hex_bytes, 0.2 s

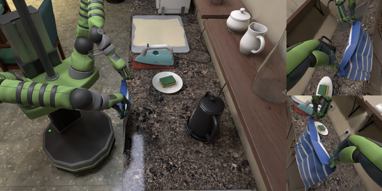R -89 754 535, 25 97 -4, 69 -15 71, 0, tips 15 36 146, 23 48 143, 6 50 143. L -92 756 771, 25 97 4, -70 15 70, 0, tips 14 -38 145, 22 -42 143, 6 -45 144. Camera 991, 1 76 65, 100 -1 0

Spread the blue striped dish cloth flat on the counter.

75E8AF89B7C77CF803FFF80080080080080080080080080075B7518A68327D37FAFFF800800800800800800800800800
